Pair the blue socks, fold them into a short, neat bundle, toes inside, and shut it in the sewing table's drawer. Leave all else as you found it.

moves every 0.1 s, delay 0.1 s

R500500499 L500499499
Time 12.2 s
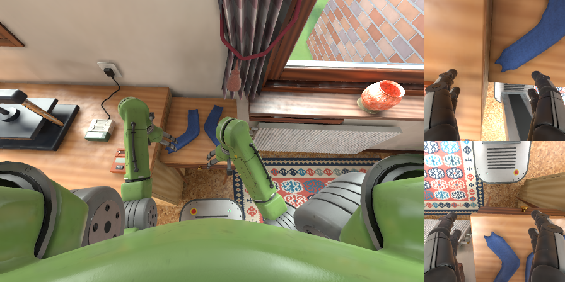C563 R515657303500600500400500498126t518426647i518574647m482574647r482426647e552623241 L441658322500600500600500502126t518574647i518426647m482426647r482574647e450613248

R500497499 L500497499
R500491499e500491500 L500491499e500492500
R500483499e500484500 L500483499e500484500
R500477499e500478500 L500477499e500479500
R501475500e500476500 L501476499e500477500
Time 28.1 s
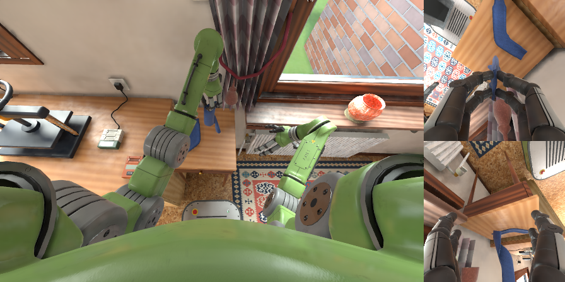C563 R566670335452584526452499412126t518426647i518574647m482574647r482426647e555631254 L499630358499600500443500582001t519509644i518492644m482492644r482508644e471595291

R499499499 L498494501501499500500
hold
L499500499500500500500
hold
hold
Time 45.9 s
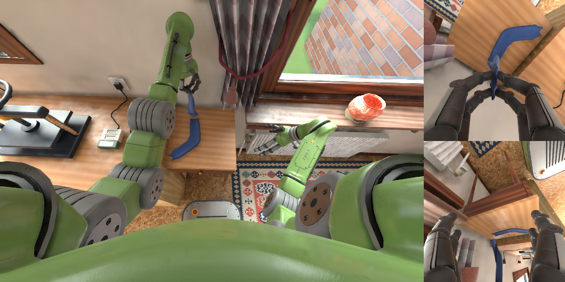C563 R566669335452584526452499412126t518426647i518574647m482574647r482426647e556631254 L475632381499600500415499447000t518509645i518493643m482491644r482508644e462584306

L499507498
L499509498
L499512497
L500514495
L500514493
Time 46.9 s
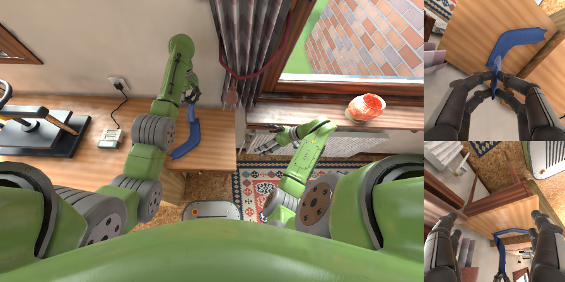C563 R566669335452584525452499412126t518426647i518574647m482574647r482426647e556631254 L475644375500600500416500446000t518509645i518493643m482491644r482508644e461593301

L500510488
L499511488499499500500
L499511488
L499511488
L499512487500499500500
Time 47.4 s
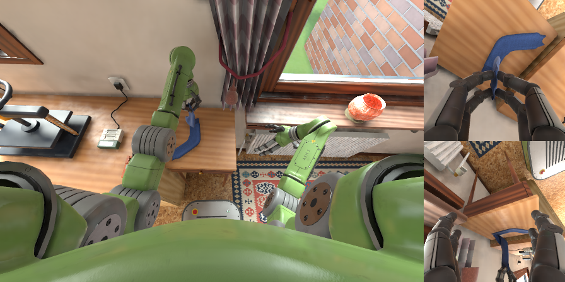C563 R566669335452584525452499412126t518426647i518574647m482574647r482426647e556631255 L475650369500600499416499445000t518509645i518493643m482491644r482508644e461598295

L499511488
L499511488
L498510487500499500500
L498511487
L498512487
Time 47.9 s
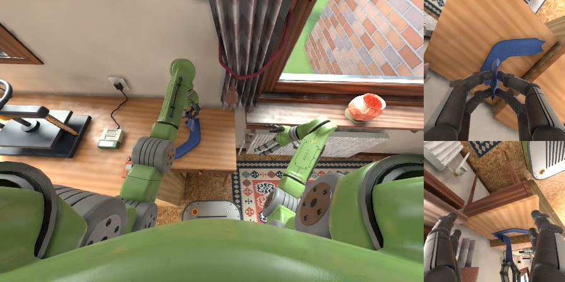C563 R566669335452584525452499412126t518426647i518574647m482574647r482426647e556631255 L474657362500600500417499444000t518509645i518493643m482491644r482508644e459604287

Re500499501 L498511488500499500500e498512490
L498510488
L498509489
L498507491500499500500
L498505493
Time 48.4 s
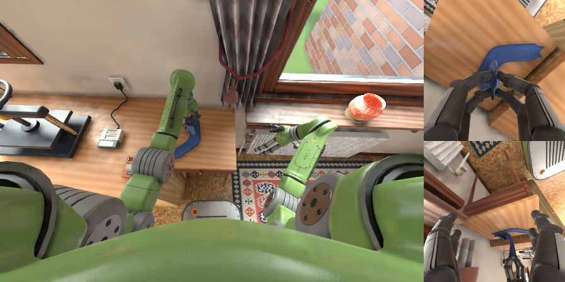C563 R566669335452584526452499412126t518426647i518574647m482574647r482426647e556631255 L473662357499600500418499443000t518509645i518493643m482491644r482508644e459609282

L498503495
L498501497
L499500498
hold
hold
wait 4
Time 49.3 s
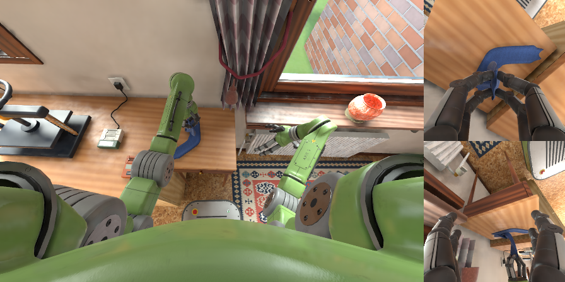C563 R566669335452584526452499412126t518426647i518574647m482574647r482426647e556631255 L473664356499600500418499443000t518509645i518493643m482491644r482508644e458610280

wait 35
L500500497
L502500495
L503501493
L503502491
L504502489
L505502487
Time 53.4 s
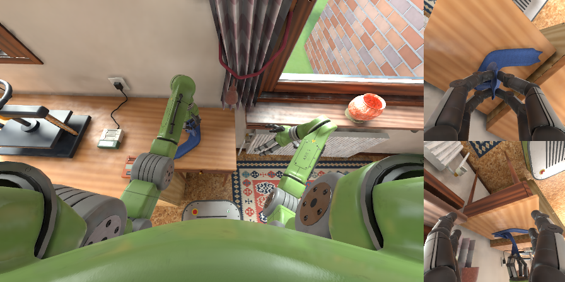C563 R566669335452584526452499412126t518426647i518574647m482574647r482426647e556631255 L474664353499600500418499442000t518509645i518493643m482491644r482508644e458611277

L505502487
L505503487
L505503487
L505503487
L505502489
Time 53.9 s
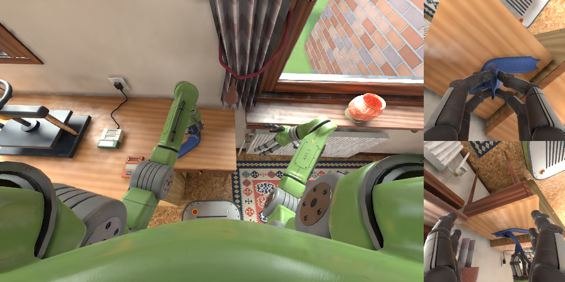C563 R566669335452584526452499412126t518426647i518574647m482574647r482426647e556631255 L477666346499600500418499443000t518509645i518493643m482491644r482508644e458612271

L504501491
L502501493
L501501495
hold
L500499498
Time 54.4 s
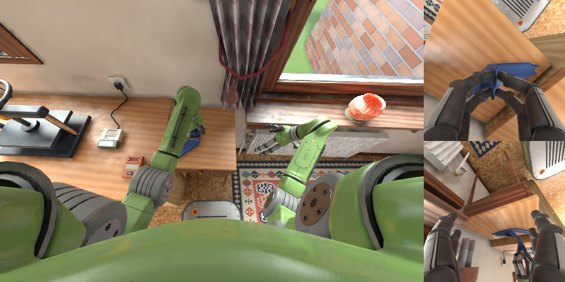C563 R566669335452584526452499412126t518426647i518574647m482574647r482426647e556631255 L479667342499600500418499442000t518509645i518493643m482491644r482508644e458613269

hold
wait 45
L499497501
L499493503
L498489504500499500500
L498487505
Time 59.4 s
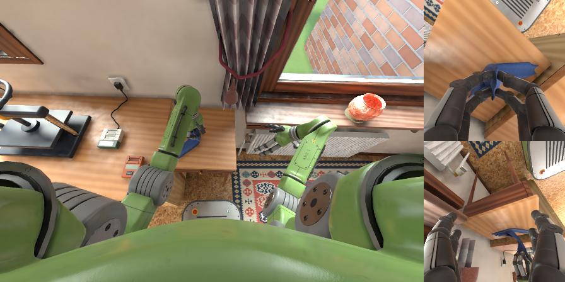C563 R566669335452584526452499412126t518426647i518574647m482574647r482426647e556631255 L479666343499600500418499443000t518509645i518493643m482491644r482508644e458612269

L497484507500498500500
L496479510500497500500
L496476511500497500500
L496474513500496500500
L496473514500495500500
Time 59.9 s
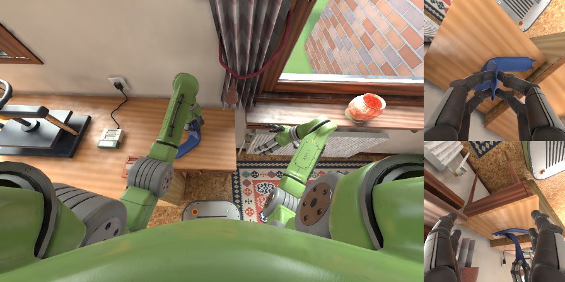C563 R566669335452584526452499412126t518426647i518574647m482574647r482426647e556631255 L478656348499600500421499439000t518509645i518493643m482491644r482508644e459606274

L496473514500495500500
L496473515500493500500
L495474517500491500500
L495477517501489500500
L495481516502487500500
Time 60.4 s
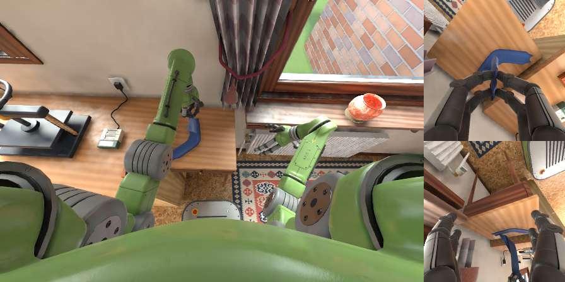C563 R566669335452584526452499412126t518426647i518574647m482574647r482426647e556631255 L476641357500600499429499430000t518509645i518493643m482491644r482508644e460596284

L495485514502485499500
L495487511503484499500
L496489508503485500500
L497490507503485500500
Re500499501 L497492506504485499500e500500503
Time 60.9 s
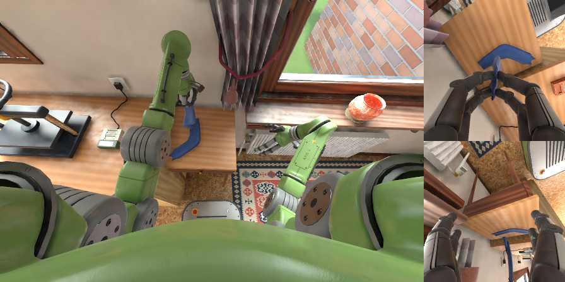C563 R566669335452584526452499412126t518426647i518574647m482574647r482426647e556631255 L473633364500600503450502413000t518509645i518493643m482491644r482508644e460589289

L497493506504485499500e499501501
L497494506504485499500e500499501
Re500499501 L497493506504485499500e500502503
Re500499501 L497494505504485499500e500505503
L497495505504485498500e499503502
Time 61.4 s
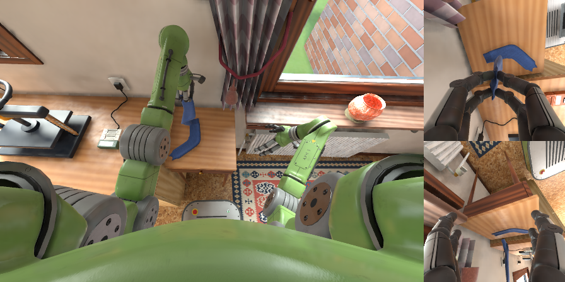C563 R566669335452584526452499412126t518426647i518574647m482574647r482426647e556630255 L472630369500600509477509403000t518509645i518493643m482491644r482508644e459589290

Re500499501 L497496505504485498500e499501502
L497496505504486498500e499499500
L497496505504485498500e499500501
L497496505503485497500
L497497506503485497500
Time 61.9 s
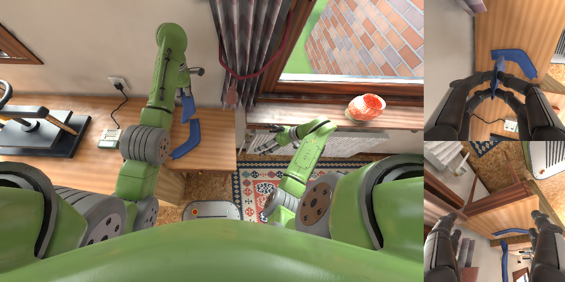C563 R566669335452584526452499412126t518426647i518574647m482574647r482426647e556630254 L471628372500599516506516402000t518509645i518493643m482491644r482508644e459590290

L497498507504485497500
L497499506504486497500
L497499506504486497500
L498499507504485497500
L498499507503485497500
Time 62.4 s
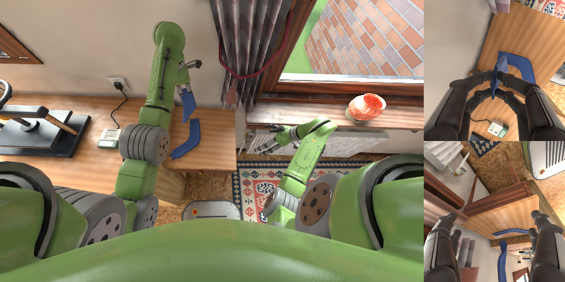C563 R566669335452584526452499412126t518426647i518574647m482574647r482426647e556630254 L470627377500598522534521408000t518509645i518493643m482491644r482508644e458590290

L497499507503486497500
L498500507504486496500
L498500507504485496500
L497499506504485497500
L497499506504485497500
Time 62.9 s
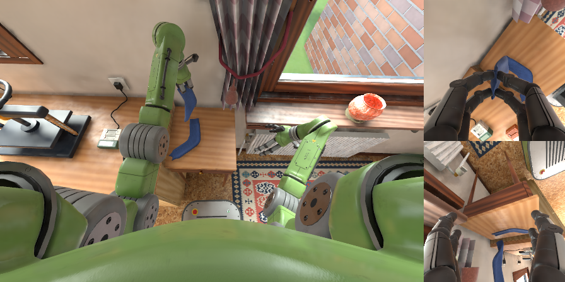C563 R566669335452584526452499412126t518426647i518574647m482574647r482426647e555630254 L469627381499596528560523423000t518509645i518493643m482491645r482508644e458590291

L498500507504486496500
L497499507504486496500
L497499506503486496500
L498499506504486495500
L498499507504485495500m500524487
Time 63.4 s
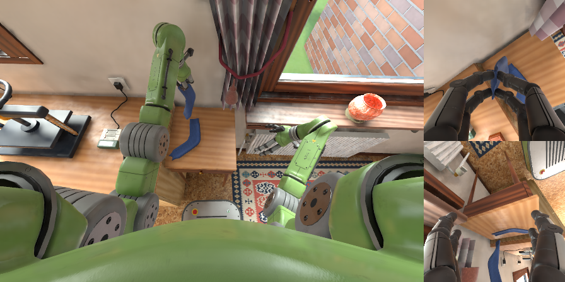C563 R566669335452584526452499412126t518426647i518574647m482574647r482426647e555630254 L468627386498594533580522444000t518509645i518493643m482491645r482507644e458590292

L497499507504485496500
L498500506504486496500
L498499506504486495500
L498499506504486495500
L498499506504487496500
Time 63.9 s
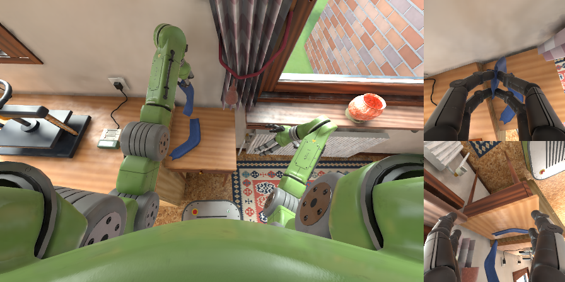C563 R566669335452584526452499412126t518426647i518574647m482574647r482426647e555630254 L467627390496592539594517470000t518509645i518493643m482491645r482507644e458590293

L498499505504489496500
L498499504503491497500
L499500502503493497500
L499500501502495498500
L499500500501496499500
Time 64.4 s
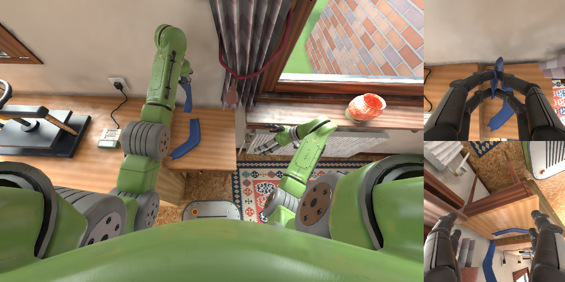C563 R566669335452584526452499412126t518426647i518574647m482574647r482426647e555630254 L466627394494590543599511490000t518509645i518493643m482491645r482507644e458590293

L499499500
hold
hold
hold
hold
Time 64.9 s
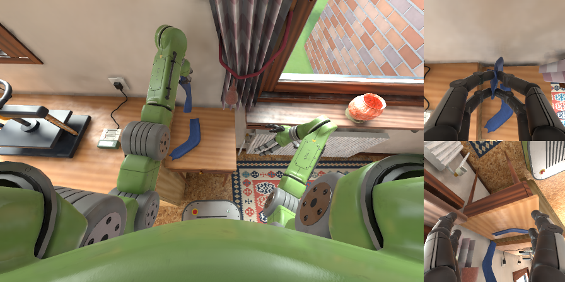C563 R566669335452584526452499412126t518426647i518574647m482574647r482426647e555630254 L466627394493590544599511494000t518509645i518493643m482491645r482507644e458590293

hold
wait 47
L499500499500502499500
L499502499500504499500
L498503498500506499500
L497504498500508499500
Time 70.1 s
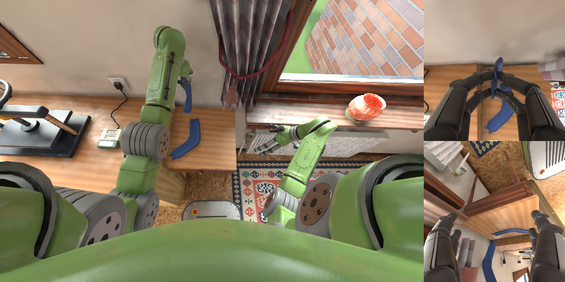C563 R566669335452584526452499412126t518426647i518574647m482574647r482426647e555630254 L466628394496590544599510489000t518509645i518493643m482491645r482507644e458591293

L497505498500510498500
L497508498499512498500
L499511497499512498500
Re500499501 L502512495499510498500i500521489e496510499
L506510491499506498500
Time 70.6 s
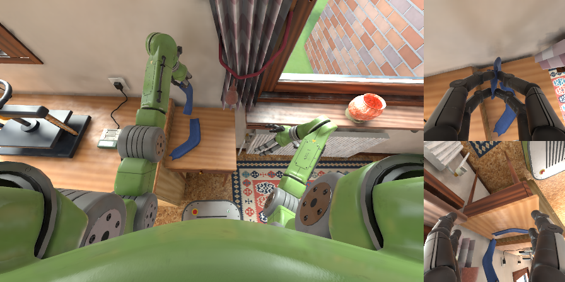C563 R566669335452584526452499412126t518426647i518574647m482574647r482426647e556630254 L466632393508590542595506469000t518509645i518493643m482491645r482507644e455593292

L510508489499504499500
L512506488499503499500
L513506488499502499500
L512506488
L512506488499502500500
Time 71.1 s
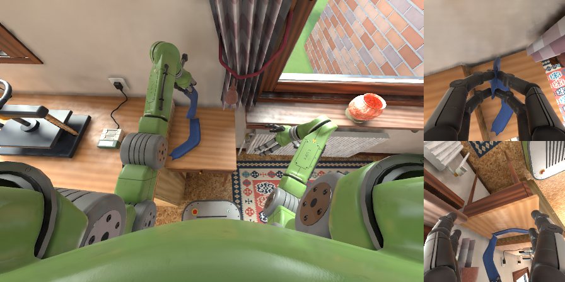C563 R566669335452584526452499412126t518426647i518574647m482574647r482426647e555629254 L472637388512591540593504463000t518509645i518493643m482491645r482507644e456597289

L511506488498502500500
L510507488498503500500
L510508488498504500500
L509509488498504500500
L509509488498504500500
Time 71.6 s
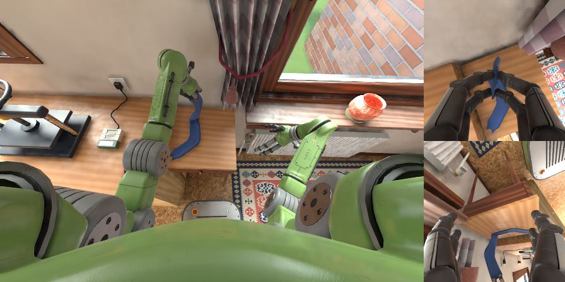C563 R566669335452584525452499412126t518426647i518574647m482574647r482426647e555629254 L478641381514592537591503458000t518510645i518493643m482491645r482507644e457599284

L509510488498505501500t500483491
L508510488498506501500
L507511488498506501500
L507510489498506501500
L507511488498506501500
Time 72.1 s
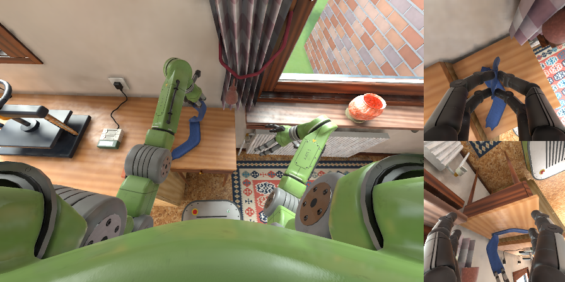C563 R566669335452584526452499412126t518426647i518574647m482574647r482426647e555629255 L482647375515594532586503449000t518510645i518493643m482491645r482507644e458601281

L507511488498507501500
L507511488498507501500
L506511489498508501500
L505511489498508502500
L504510490498507502500
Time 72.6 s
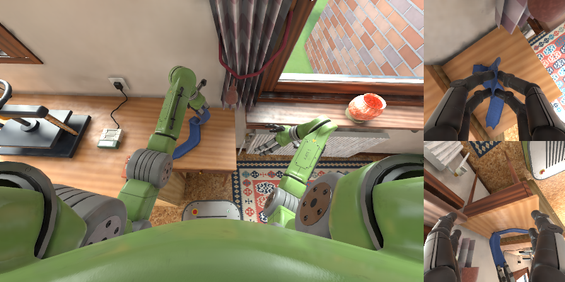C563 R566669335452584526452499412126t518426647i518574647m482574647r482426647e555629255 L487654369517595526577503436000t518510645i518494643m482491645r482507644e459604278

L503509491499506501500
L502506493499504500500
L501504495499503500500
L500502497
hold
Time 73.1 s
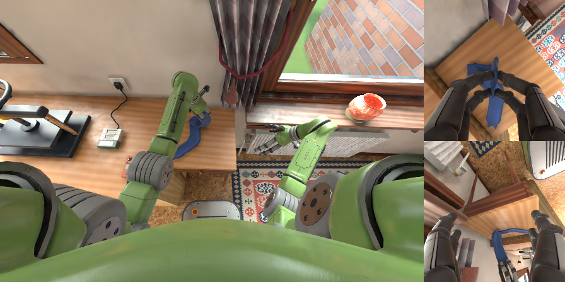C563 R566669335452584526452499412126t518426647i518574647m482574647r482426647e556629255 L488657366517596523572503431000t518510645i518494643m482491645r482507644e459605277

hold
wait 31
L500501498500502501500
L500503497499504501500
L499504496498506501500
L499505495498507501500
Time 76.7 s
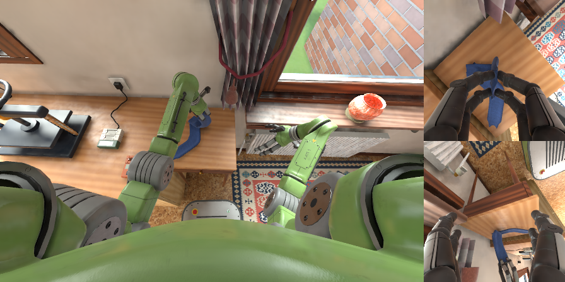C563 R566669335452584526452499412126t518426647i518574647m482574647r482426647e555629255 L488659365517596521569503428000t518510645i518494643m482491645r482507644e459605278

L499507494497510502500
L498508493497512502500
L498508492497512501500
L498510491497512501500
L498509492497513501500
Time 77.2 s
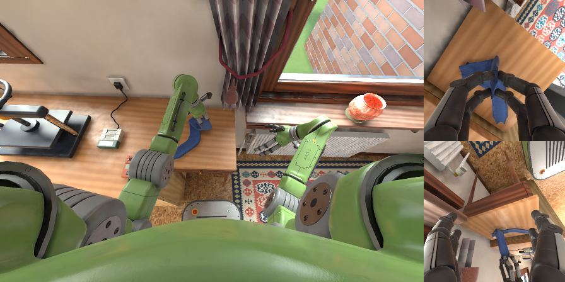C563 R566669335452584526452499412126t518426647i518574647m482574647r482426647e555629255 L487663362518598512553501415000t518510645i518494643m482491645r482507644e459605279

L497508492497513501500
L497508491498513501500
L498508491499513501500
L498508491499513501500
L497508491499513500500
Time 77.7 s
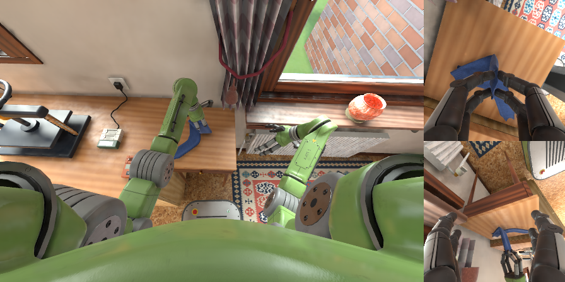C563 R566669335452584526452499412126t518426647i518574647m482574647r482426647e555629254 L486668357518598504531498405000t518510645i518494643m482491645r482507644e459607280

L497508491500513500500r500478488
L497508490501513500500
L496507490501513500500
L496507490501513500500
L496507490502513500500
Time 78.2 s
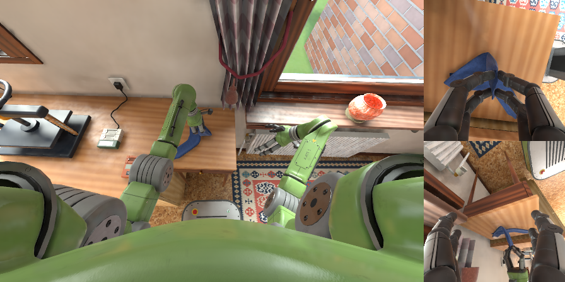C563 R566669335452584526452499412126t518426647i518574647m482574647r482426647e556629255 L485673352518598500506499400000t519510645i518494643m482491645r482507644e458610277

L495507489502513501500
L494506489503512501500
L494506489503512500500
L493506489502513500500
L492506489502513501500
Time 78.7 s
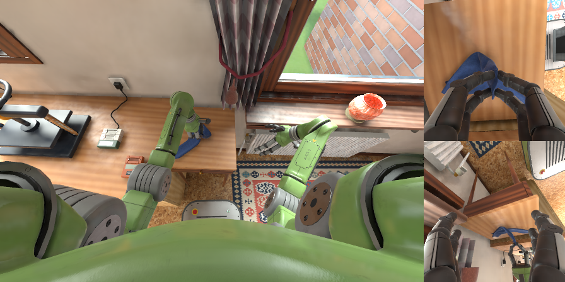C563 R566669335452584526452499412126t518426647i518574647m482574647r482426647e556629255 L482677347517599500482504402000t519510645i518494643m482491645r482507644e456613271

L492506489502513501500
L492506489503513501500
L491505488503512501500
L491505488503512502500
L491504490503511502500
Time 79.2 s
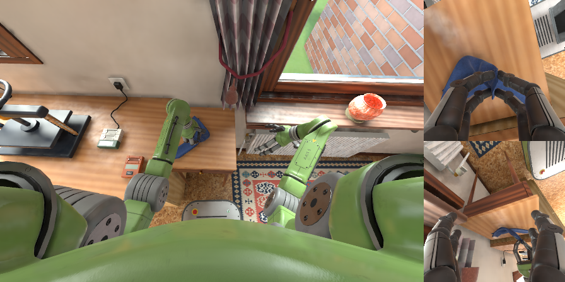C563 R566669335452584525452499412126t518426647i518574647m482574647r482426647e556629255 L477680341515599502459508409000t519510645i518494643m482491645r482507644e455616265

L493503492502509501500
L495502494501506501500
L496502495501504501500
L498501497501503500500
hold
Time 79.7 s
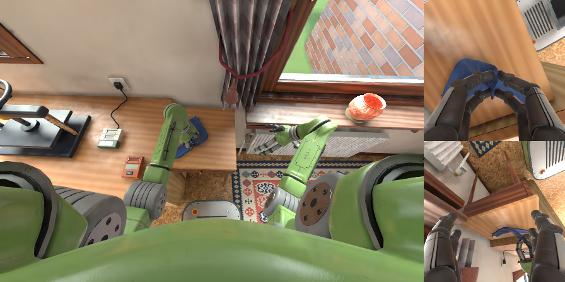C563 R566669335452584525452499412126t518426647i518574647m482574647r482426647e556629255 L474682338513599503447510416000t519510645i518494643m482491645r482507644e454618260

hold
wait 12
L498501498500501500500
L497502498500502501500
L496504498500503502500
L494505497500504502500
